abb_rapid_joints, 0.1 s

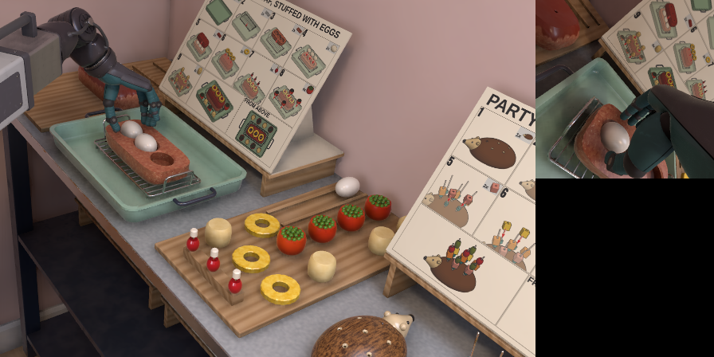R joints -42 93 85 -32 -70 37, 582 363 73, 2 -21 -98, 100 10 0, 51, tips 16 13 123, 21 80 123, 4 80 123, -12 81 120, -27 82 106. Torso joints 605. Base. Camera 82 -802 731, 51 69 -52, 84 -53 12
MoveAbsJ [-42.0,92.8,85.0,-31.7,-69.8,37.4], vmax, fine, tool0;
g_MoveTo 51.2;
Set_thumb [15.9,13.5,122.5];
Set_index [21.0,79.7,123.1];
Set_middle [3.9,79.6,122.6];
Set_ring [-12.2,80.6,119.8];
Set_little [-27.2,82.1,106.3];
Set_torso [604.9];
Set_base [0.0,0.0,0.0];

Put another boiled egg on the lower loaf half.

MoveAbsJ [-41.9,95.2,85.6,-31.2,-71.6,35.7], vmax, fine, tool0;
g_MoveTo 50.6;
Set_thumb [14.9,14.1,122.0];
Set_index [21.0,79.4,123.1];
Set_middle [4.0,79.2,122.6];
Set_ring [-12.1,80.5,119.8];
Set_little [-27.2,82.4,106.6];
Set_base [0.0,-0.2,0.0];
